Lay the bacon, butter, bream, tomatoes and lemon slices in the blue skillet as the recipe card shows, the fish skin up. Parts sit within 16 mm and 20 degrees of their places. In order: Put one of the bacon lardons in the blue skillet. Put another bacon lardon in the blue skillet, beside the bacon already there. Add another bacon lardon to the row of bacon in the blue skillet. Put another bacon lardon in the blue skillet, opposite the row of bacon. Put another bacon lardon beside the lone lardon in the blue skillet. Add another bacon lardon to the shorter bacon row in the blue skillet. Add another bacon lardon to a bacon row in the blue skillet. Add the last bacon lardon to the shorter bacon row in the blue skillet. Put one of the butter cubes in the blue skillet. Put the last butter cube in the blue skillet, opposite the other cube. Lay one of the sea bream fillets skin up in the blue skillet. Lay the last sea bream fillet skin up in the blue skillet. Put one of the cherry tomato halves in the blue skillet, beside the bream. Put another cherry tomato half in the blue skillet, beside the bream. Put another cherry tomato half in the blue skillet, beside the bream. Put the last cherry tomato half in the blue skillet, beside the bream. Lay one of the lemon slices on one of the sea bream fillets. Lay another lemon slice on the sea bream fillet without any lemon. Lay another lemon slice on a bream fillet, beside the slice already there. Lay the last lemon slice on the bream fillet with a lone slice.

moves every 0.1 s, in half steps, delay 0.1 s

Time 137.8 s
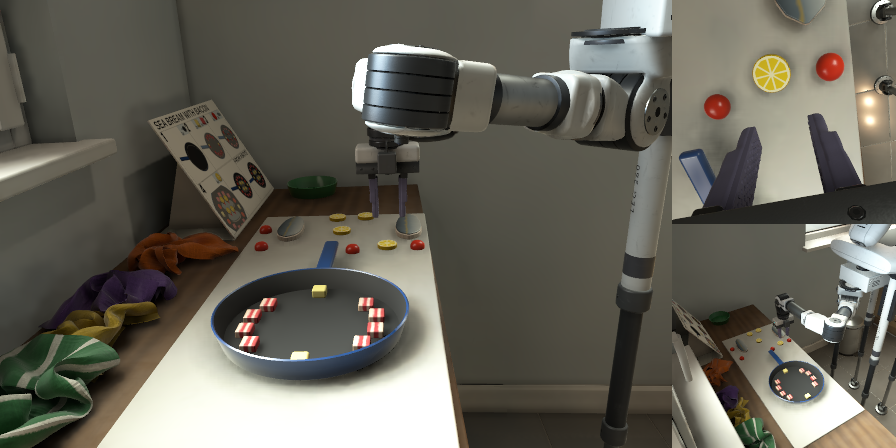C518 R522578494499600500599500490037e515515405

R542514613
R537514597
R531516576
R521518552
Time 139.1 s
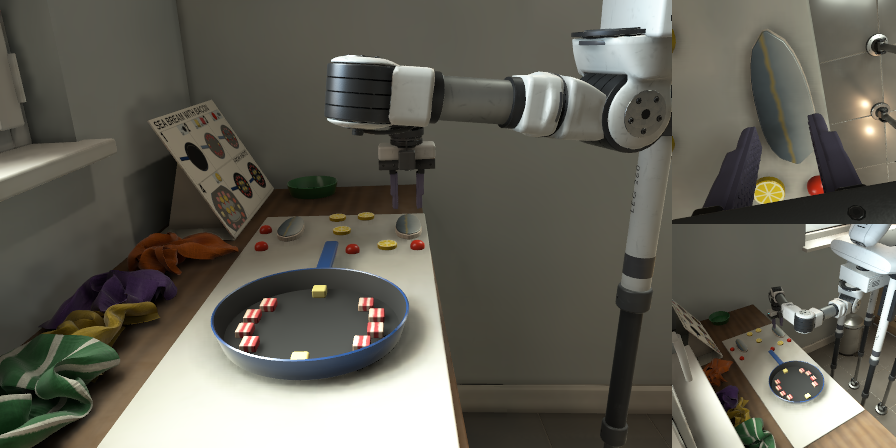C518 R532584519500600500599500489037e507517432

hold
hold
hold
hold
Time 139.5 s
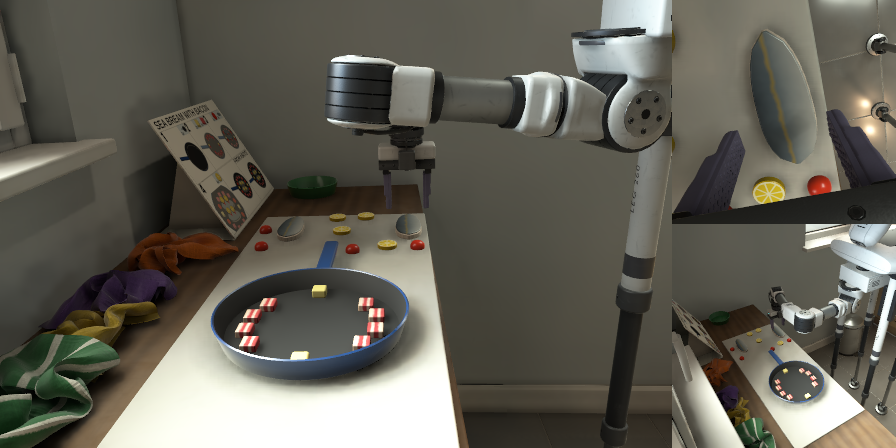C518 R532584519500600500599500489068e507517432

hold
R500502500
R500514502500498500500
R500528504
R502542504500498500500
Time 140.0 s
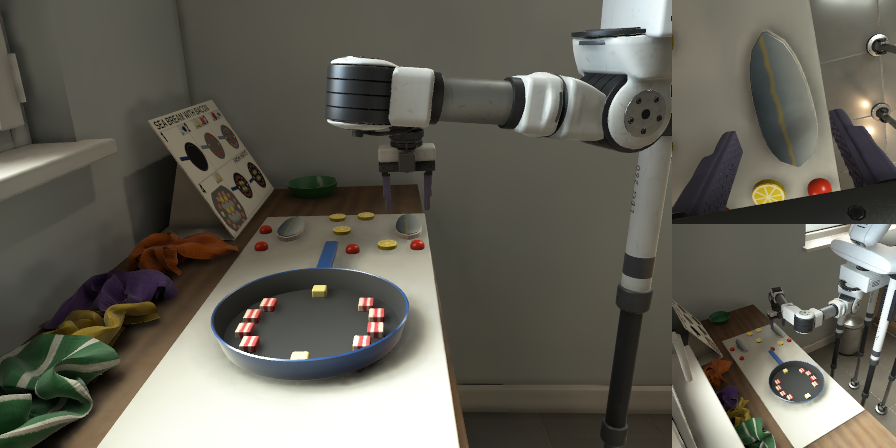C518 R532586519500600500599500490068e507518432

R502546502
R502540500
R500528500
R500514500
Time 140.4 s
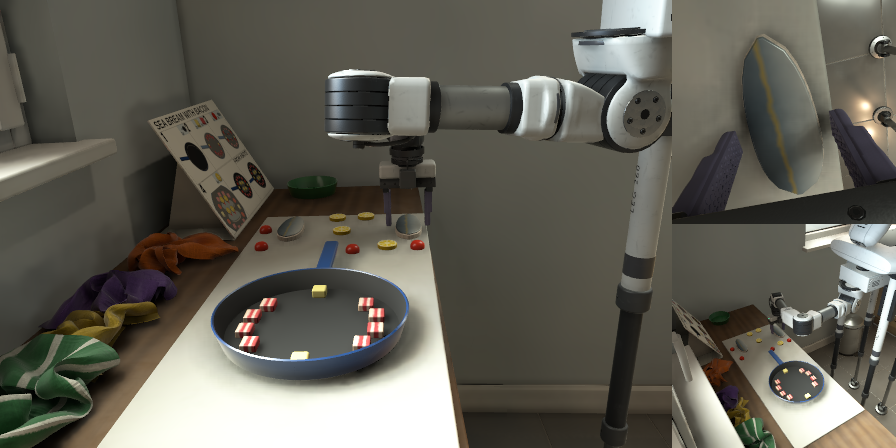C518 R532594519500600500600500490068e507522433

R500504500
hold
hold
R500500500500500500481
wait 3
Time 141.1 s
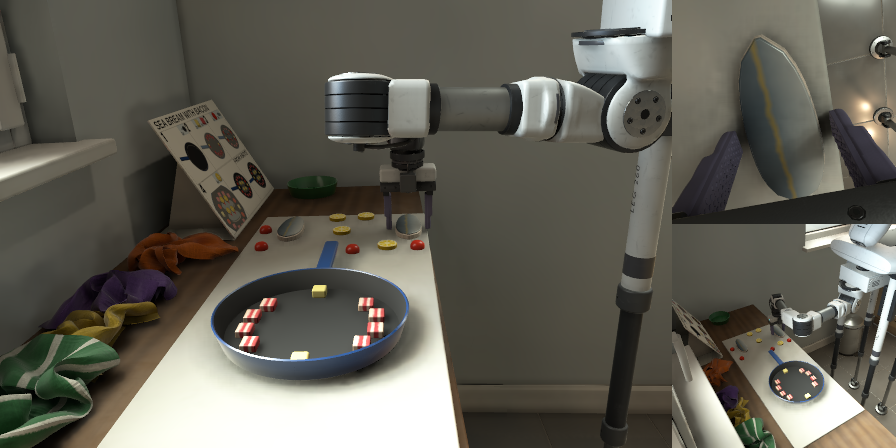C518 R532595519500600500600500490063e507522433

hold
hold
R498490498500498500500
R497470492500494500500
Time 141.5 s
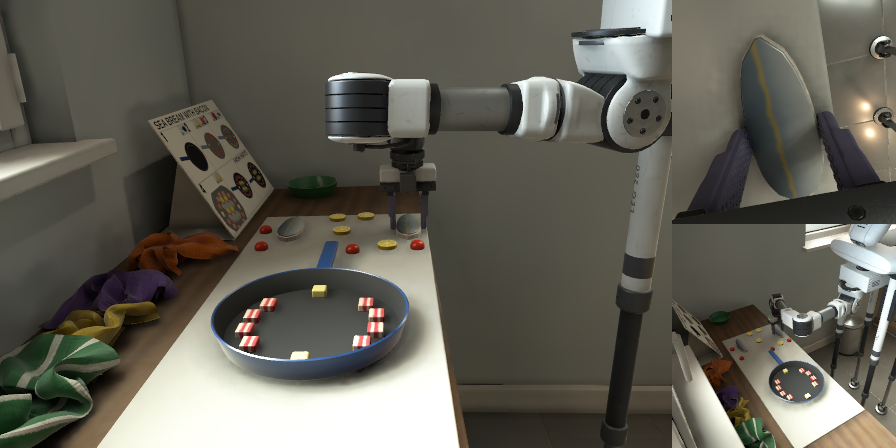C518 R532594519500600500600500491052e507522433

R492454475500478500500
R482452451500452500500
R472458432500432500500
R469468422500424498500
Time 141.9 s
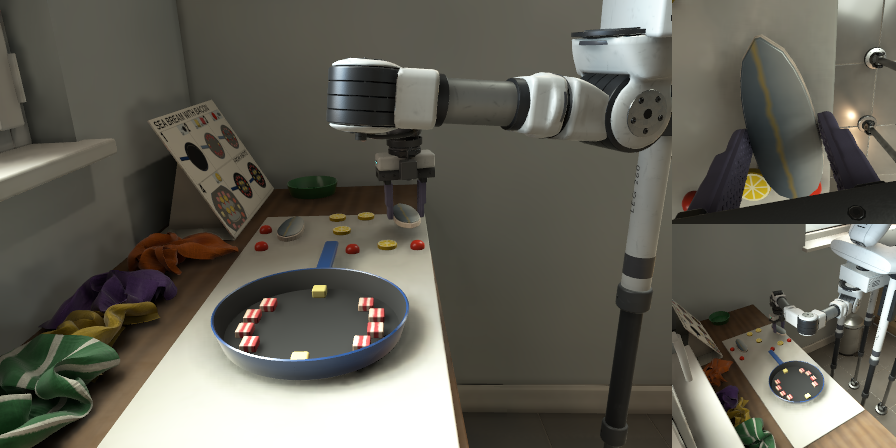C518 R528585510499600500598501521052e509516422

R471476418500424498500
R471482416500424500500e536488409
R469484416498424500500
R468488414498424500500
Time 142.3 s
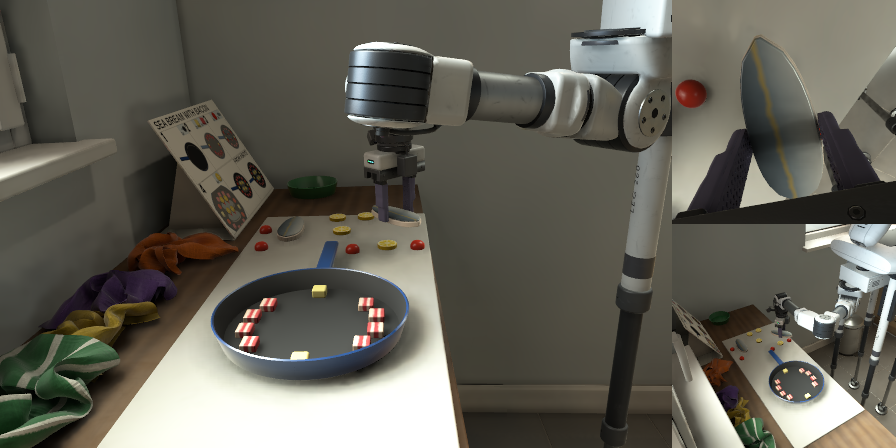C518 R522581493500600500572500569052e516513403

R468490414500426500500
R470492412500426500500
R468492412500424500500
R468494414498424500500
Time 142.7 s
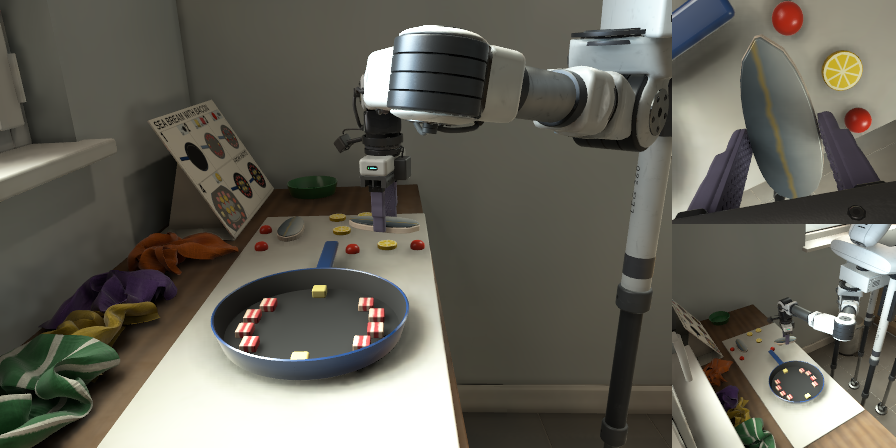C518 R516579475500600500526500597052e528510386

R468496414498424500500
R468496412500426500500
R466498413500426500500e563500444
R466500415500424500500e558496457
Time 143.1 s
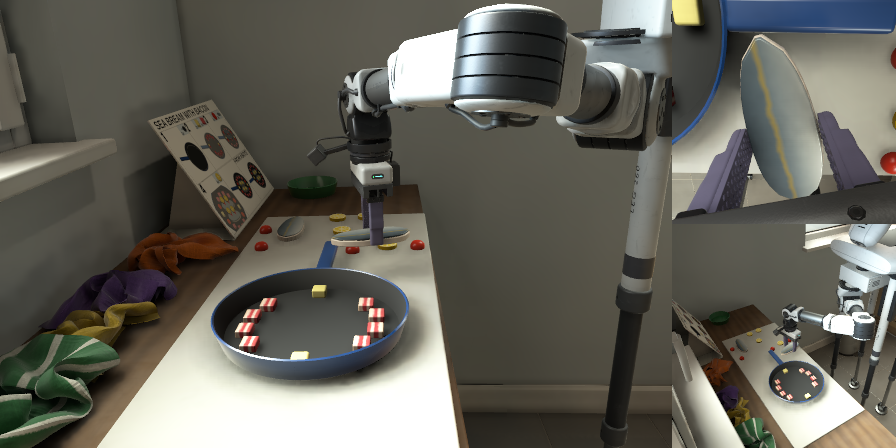C518 R509578457500600500472500596052e542508373

R467502417500424500500e557496461
R469502416498426500500
R468504414498426500500
R468506414500424500500
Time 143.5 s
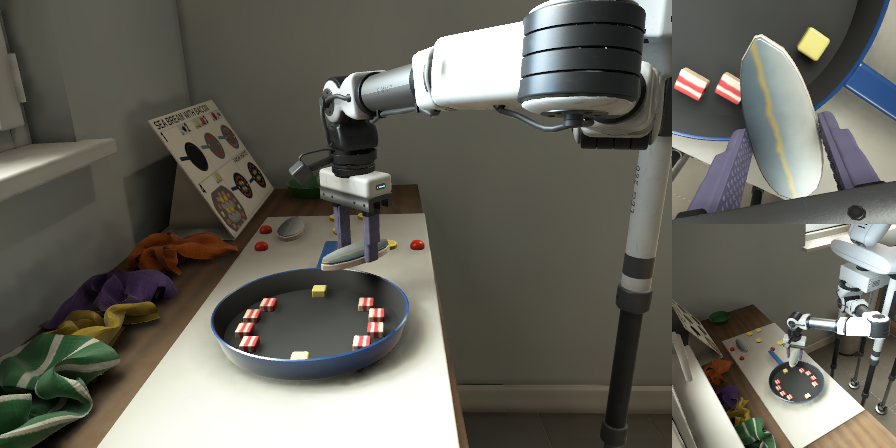C518 R502579439500600500426500568052e553507366

R468510414500424500500
R471512418500428500500
R476516430500438500500
R482520449498452500500
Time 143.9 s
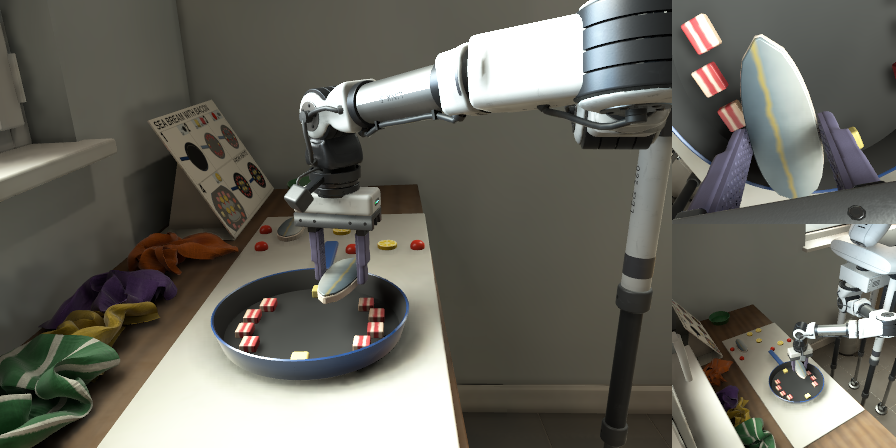C518 R496582423500600501403500523052e561506362

R489518471498470500500
R495508490500486500500
R500502498
hold
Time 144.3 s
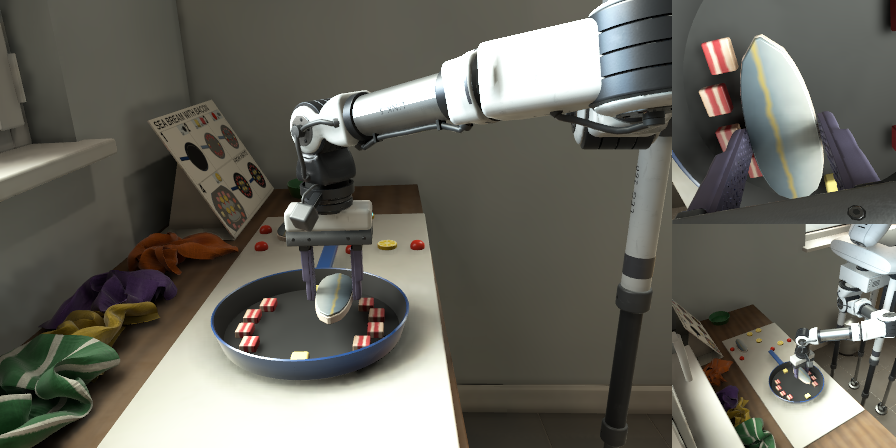C518 R495584419500600500400500509052e562507361

hold
R500522500500504500500
R500542500500506500500
R500550500
R500542500
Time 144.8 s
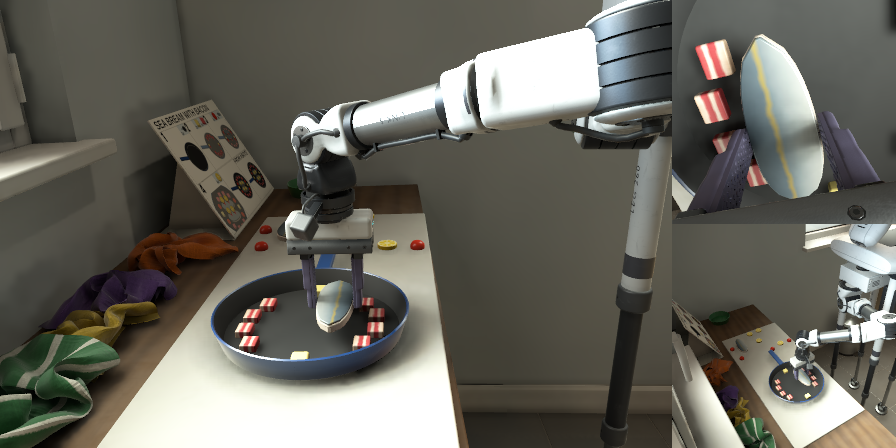C518 R495590419500600500401500511052e561510361

R500524500
R500508502
hold
hold
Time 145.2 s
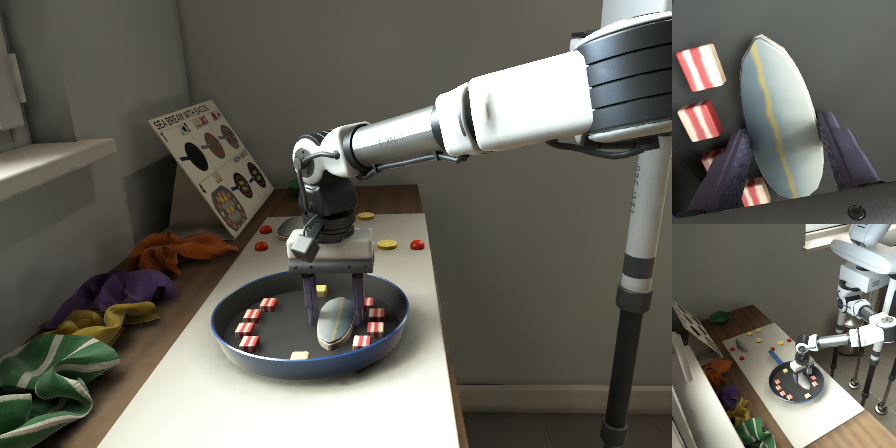C518 R495594419500600500401500511052e560512361

R500502500500500500506
hold
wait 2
R500502500
hold
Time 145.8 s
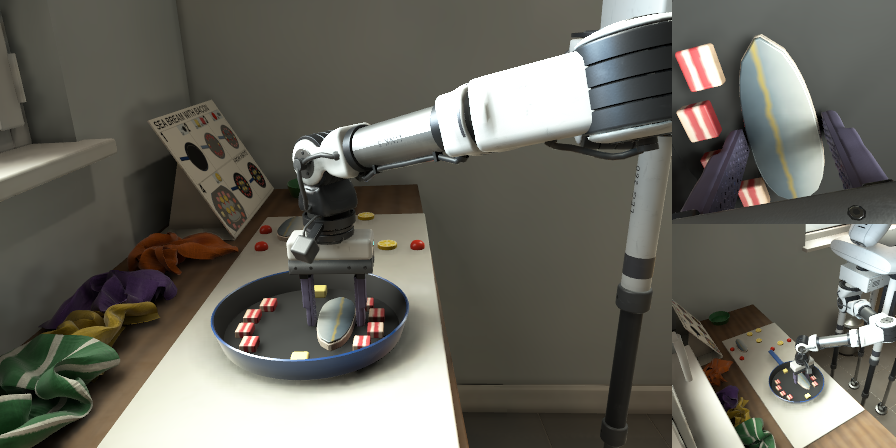C518 R495594419500600500401500511058e560512361

R500488500
R500466502
R495448516500514500500
R490444543500540500500e477484514
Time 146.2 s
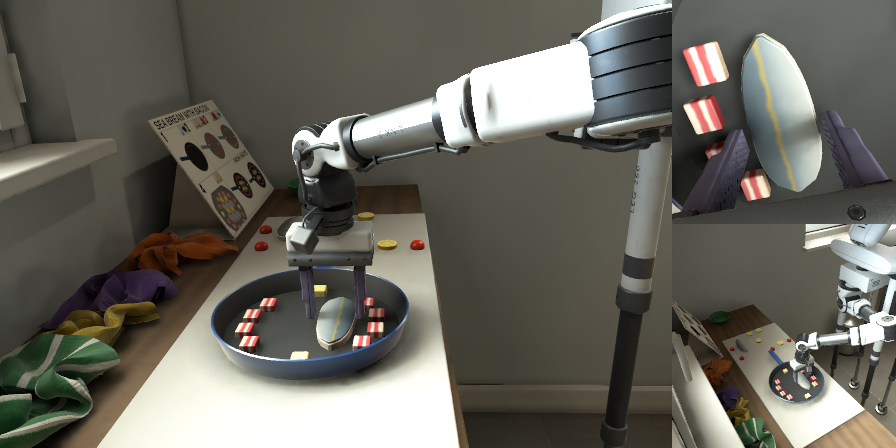C518 R495588420500600500401500515058e560509362

R484452568500562500500e454492524
R483464584500572500500e441494533
R482474590500574500500e433498540
R480480592500576500500e430506544
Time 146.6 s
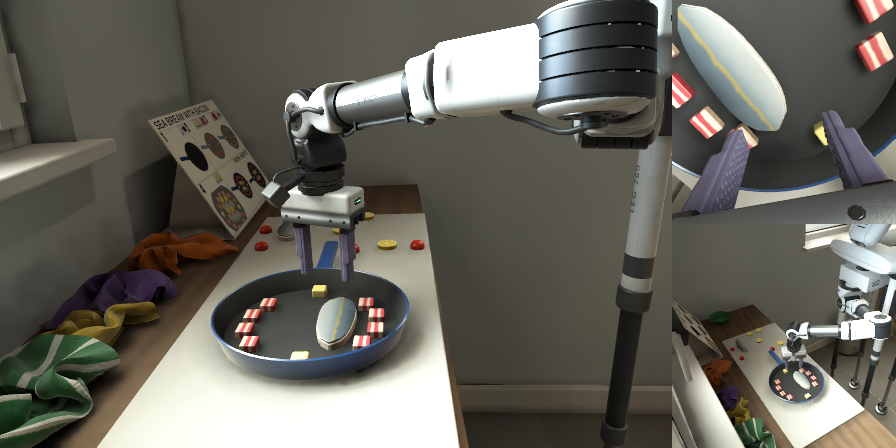C518 R491580436500600500419500559058e549508368

R476484592500576500500e428510548
R478488592500576500500
R478492592500576502500
R480494594500576502500
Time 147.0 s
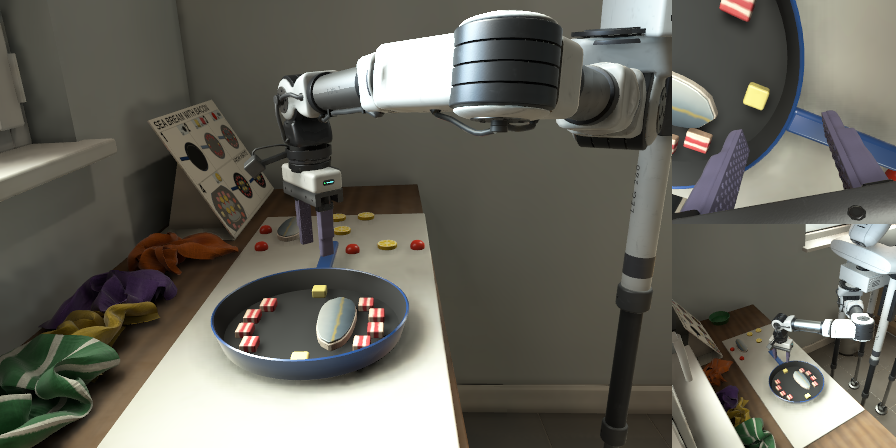C518 R487577455500600500462500592058e534509379

R480494594500578500500
R478496594500578500500
R478498592502576500500
R478500594502576500500
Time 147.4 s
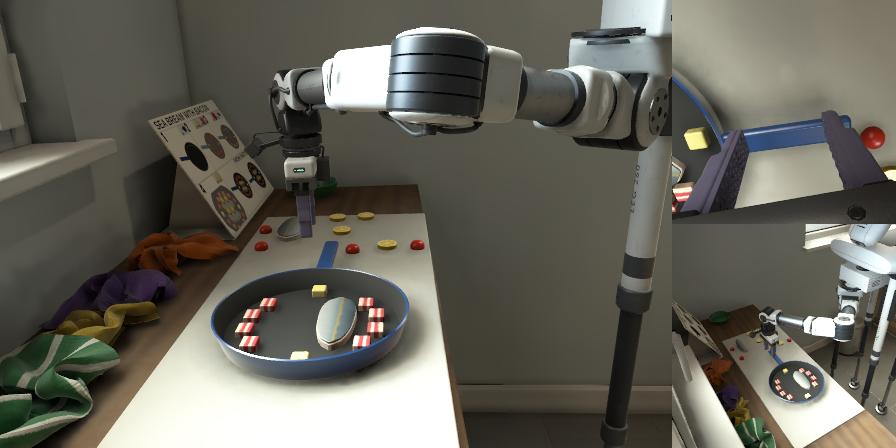C518 R482577475500600500517500599058e522512394

R478502594500576500500
R478504594500576502500
R478504592500576502500
R480504590502576500500
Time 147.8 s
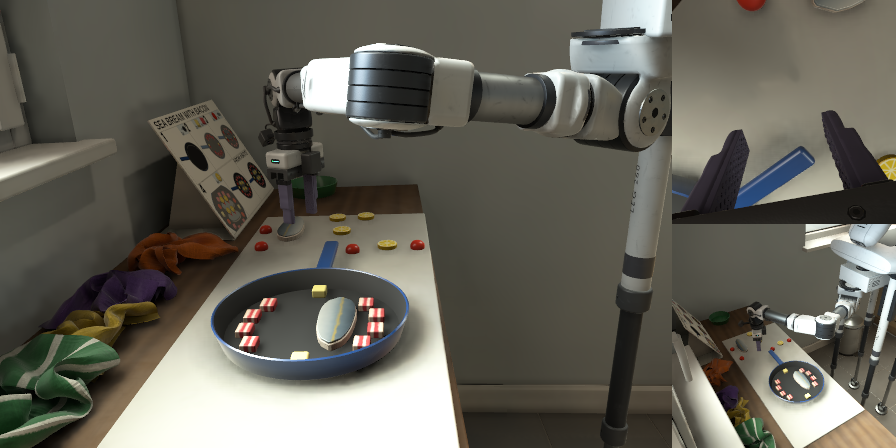C518 R478577494500600499566500575058e513515411

R480508590502576500500
R478510592500578500500
R480512590500576502500
R482516588500574502500
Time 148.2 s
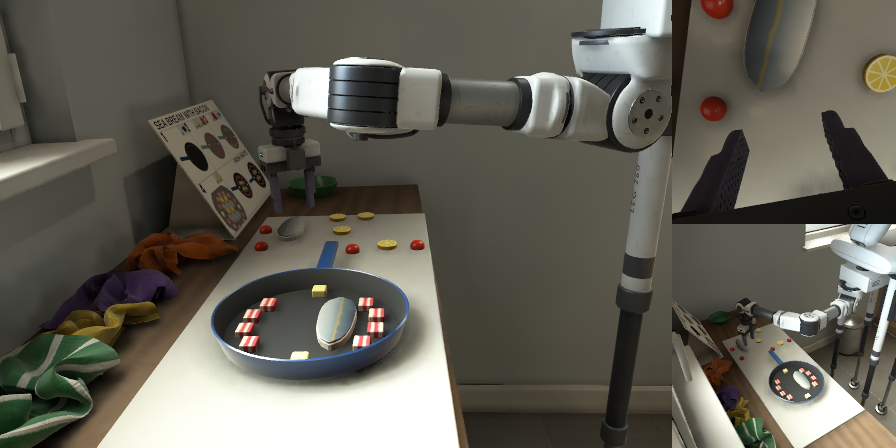C518 R473579513500600500596500530058e507518430

R484520572502564502500
R487522553500550500500
R490518529500530500500
R497510512
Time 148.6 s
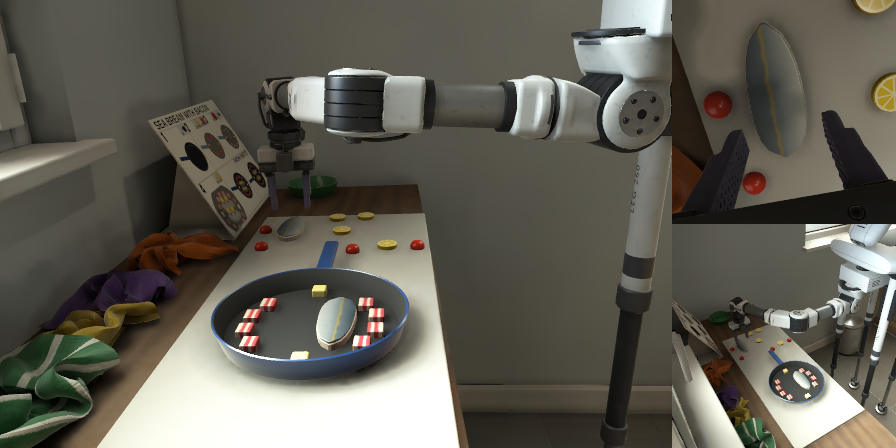C518 R471583525500600499600499493058e506522442

R500502502502504502500
hold
R500498500500500500500
hold
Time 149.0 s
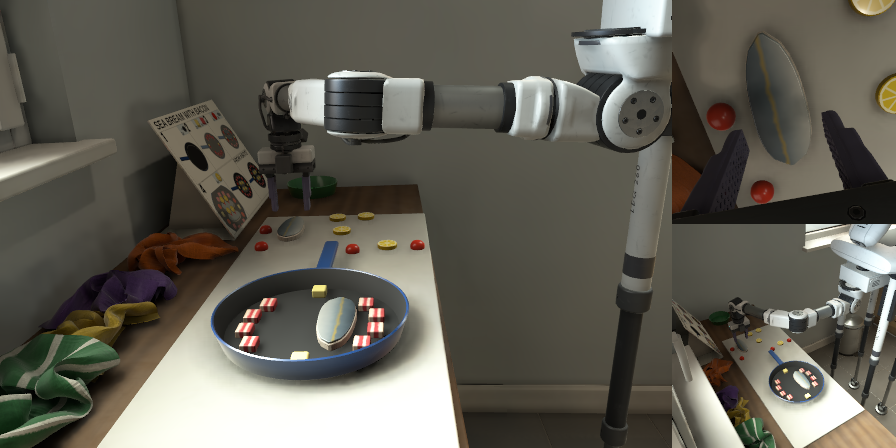C518 R471583525500600500600500492058e506522442

hold
R500500500500500500507
hold
hold
hold
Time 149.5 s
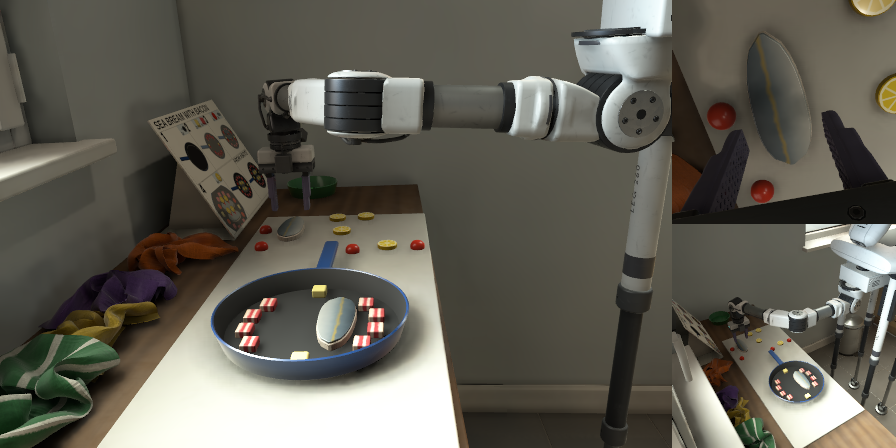C518 R471583525500600500600500492065e506522442

R500508500
R498522500
R496536502
R496546502
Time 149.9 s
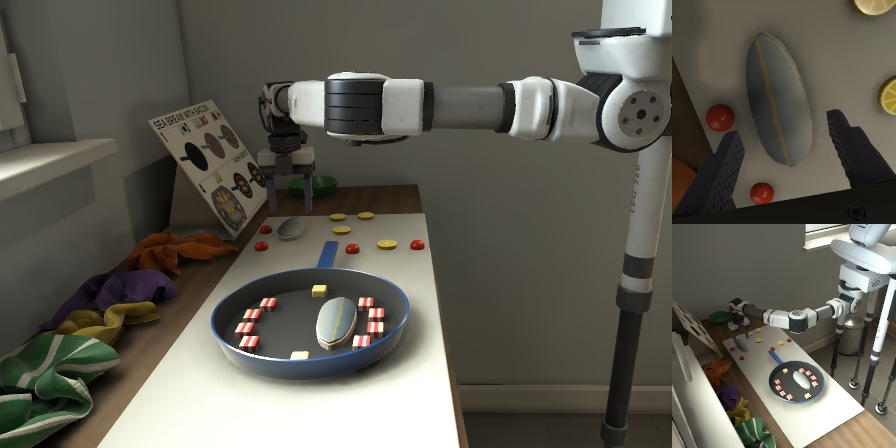C518 R470586525500600500600500492065e506524443

R500546502
R500536500
R498522500
hold
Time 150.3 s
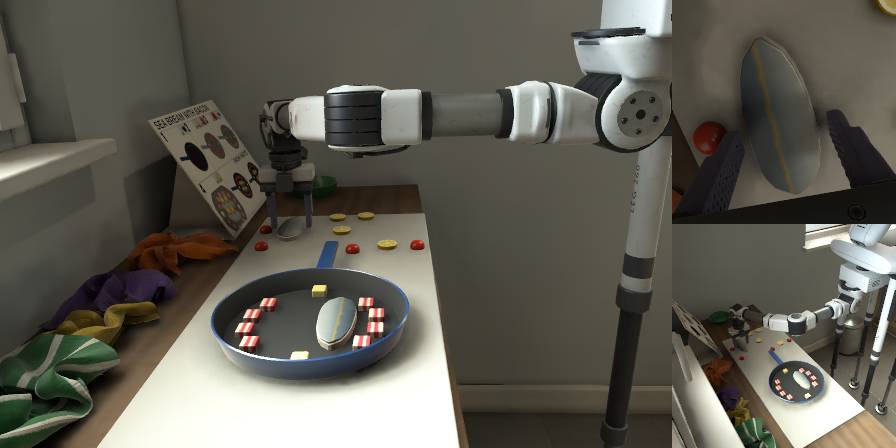C518 R470594526500600500600500492065e506527443

hold
hold
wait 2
R500500500500502500484
hold
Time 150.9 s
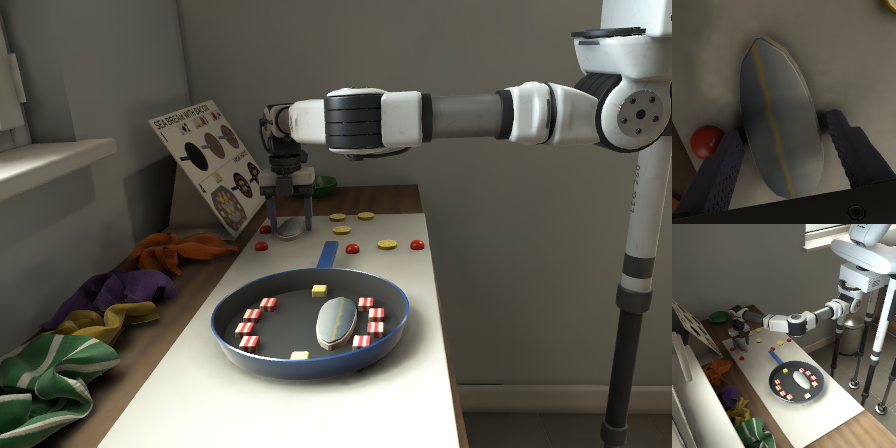C518 R470595526500600500600500491065e506528443

R500500500500500500500
hold
hold
hold
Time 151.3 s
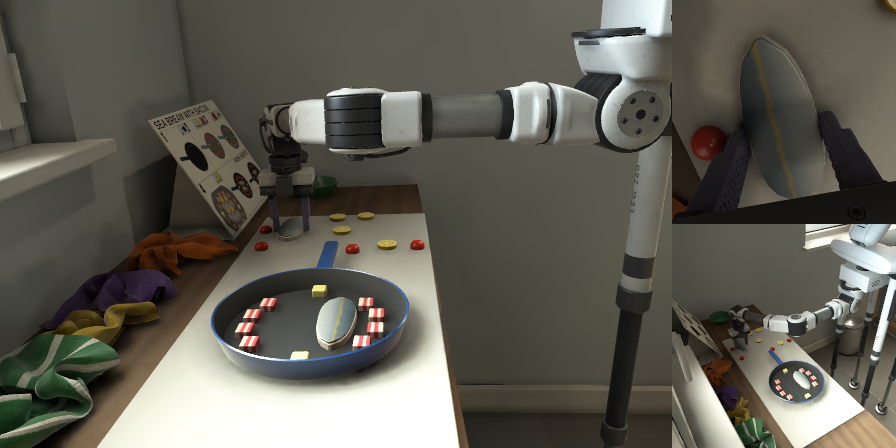C518 R470595526500600500600500491052e506528443

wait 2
R502490496500498500500
R501470492500494500500
R502454476500478500500
R502450452500452500500
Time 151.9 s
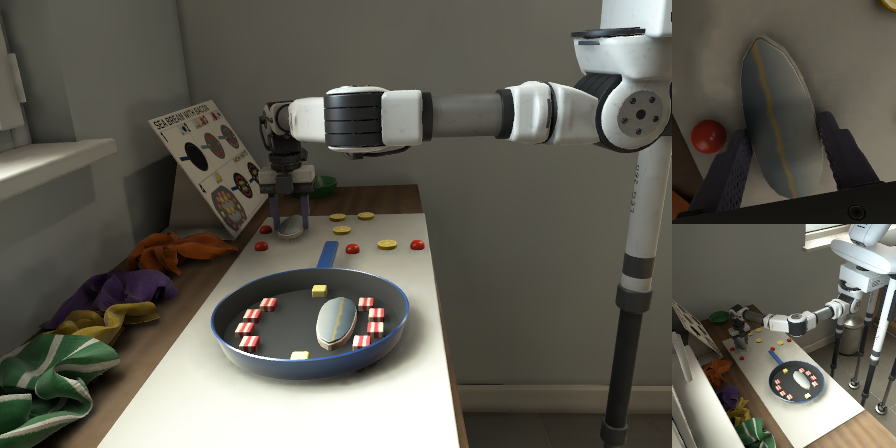C518 R470591524500600500600500495051e506525441

R502458430500432500500e506482429
R505468419500426500500e509482423
R506476413500426500500e515480416
R506478411500424500500e519478418
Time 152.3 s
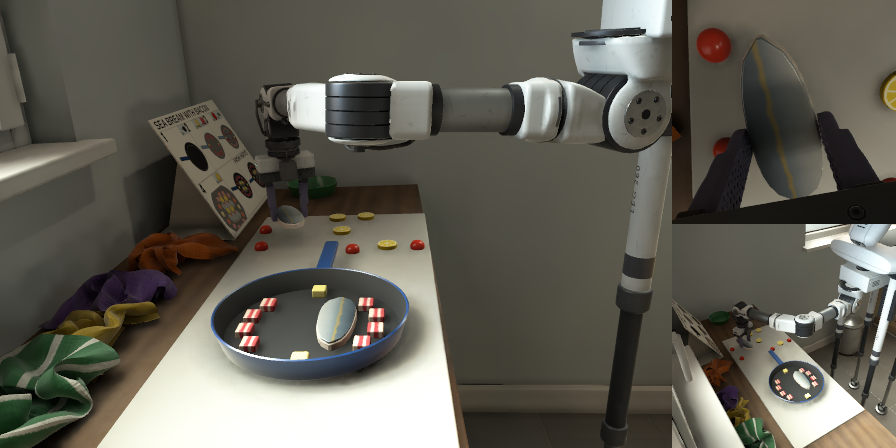C518 R471583510500600500591500540051e508520425

R506482411500424498500e523486418
R506486411500424498500
R506490411500424500500
R506492411500424500500
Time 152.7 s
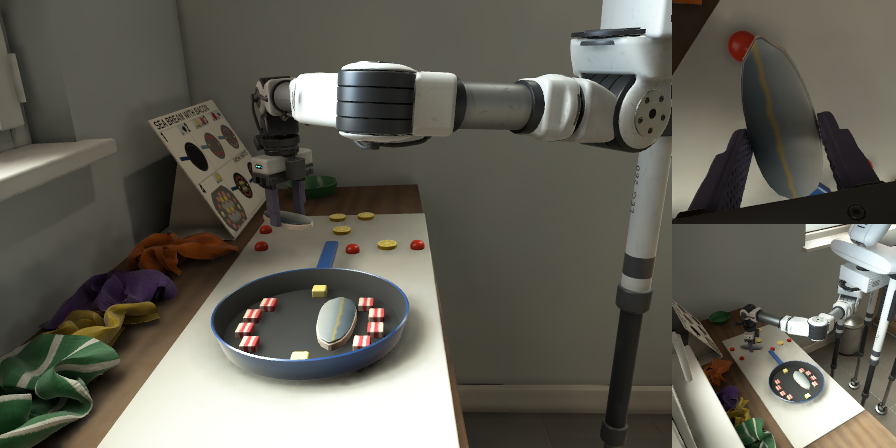C518 R472580491500600500557500582051e513517408

R506492411500424498500
R506494411498424498500
R508496411498424500500
R508496409500426500500
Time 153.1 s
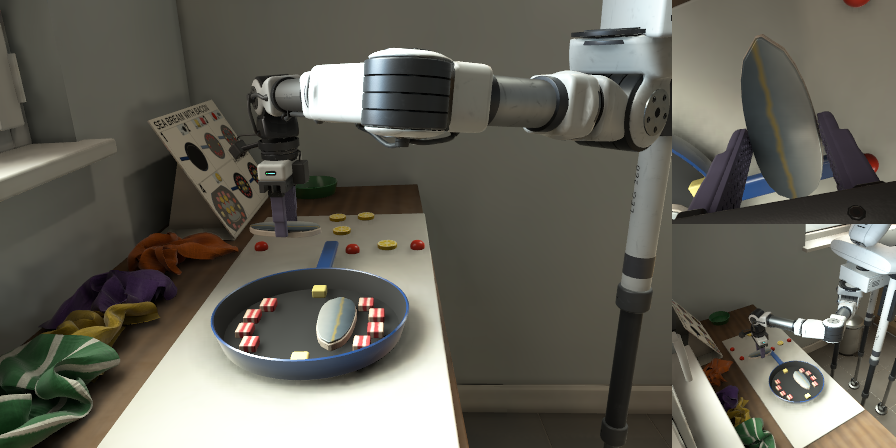C518 R474579473500600500506500600051e521514394

R506498409500426500500
R506500409500424498500
R506502411500424498500
R506502409500424500500
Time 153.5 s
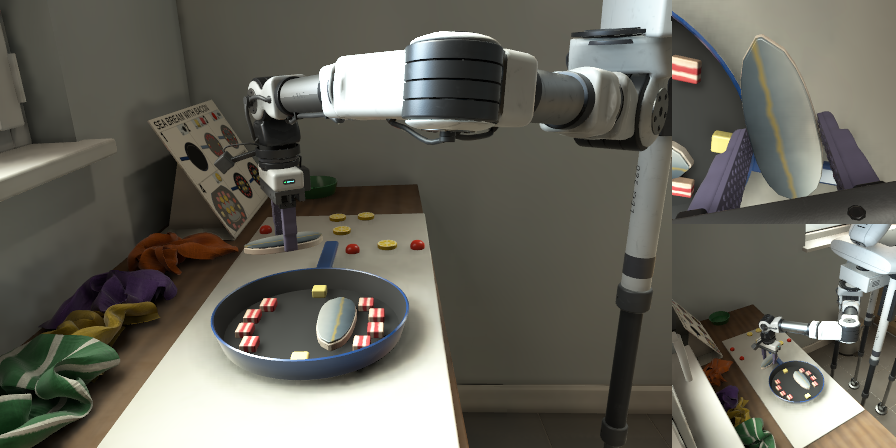C518 R475578454500600500453500588051e532511381

R506502409500424500500
R506504411500424500500e550494457
R506508413498426498500e547500462
R507514415498428498500
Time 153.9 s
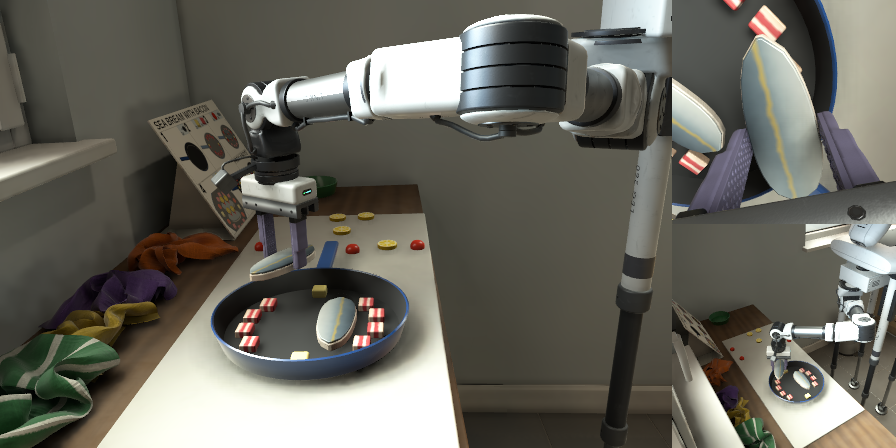C518 R477579435500600500414500551051e542510372

R506518427500438500500
R503520448500452500500
R503518470500468500500
hold
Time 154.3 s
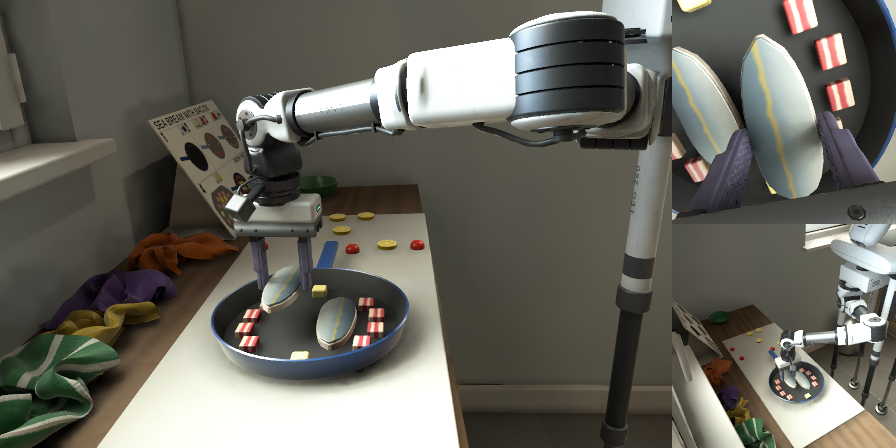C518 R478583422500600500401500512051e549511367

R500502498
hold
hold
R500522500500502500500
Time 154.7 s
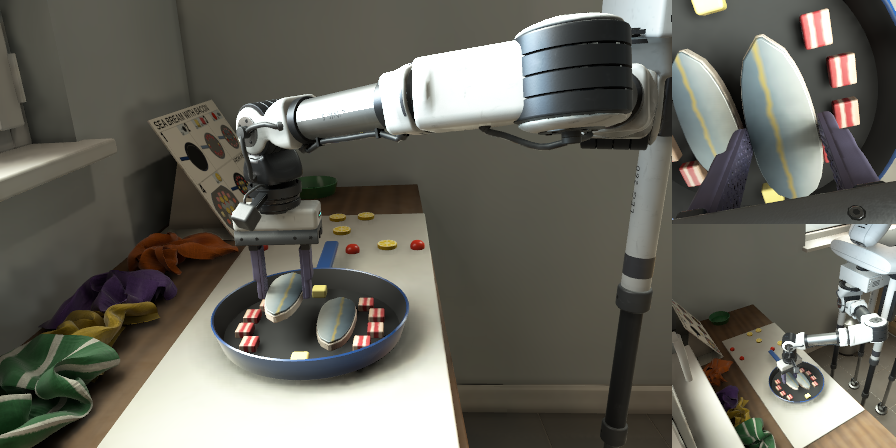C518 R478584421500600500400500509051e549511367

R500544500500504500500
R500552500
R500542500
R500524500
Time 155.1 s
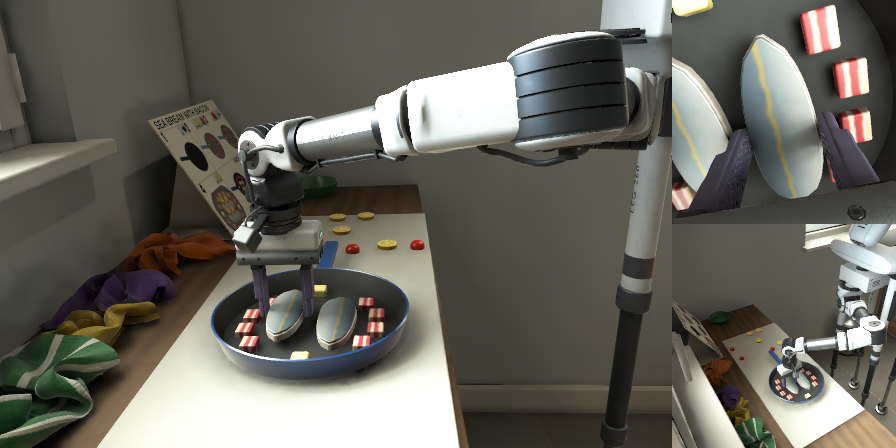C518 R478593421500600500401500511051e548515367

hold
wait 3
R500500500500500500506
hold
hold
